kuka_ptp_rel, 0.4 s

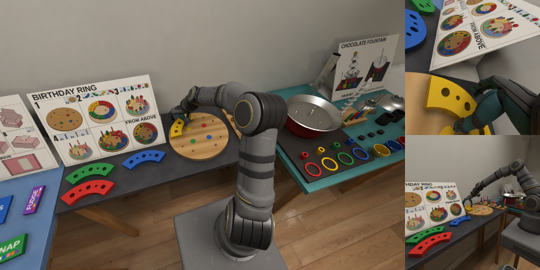R joints 28 33 34 96 17 28 -62, 564 66 47, 5 -3 -100, 71 70 1, 62, tips 13 2 105, 18 77 106, 4 77 105. Torso joints 450. Base. Camera 12 134 617, 60 -20 -78, -32 -95 0

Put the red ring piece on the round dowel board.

PTP_REL {A1 1.00, A2 -11.13, A3 1.42, A4 10.63, A5 4.28, A6 -3.03, A7 6.21}
GRIP(63.0)
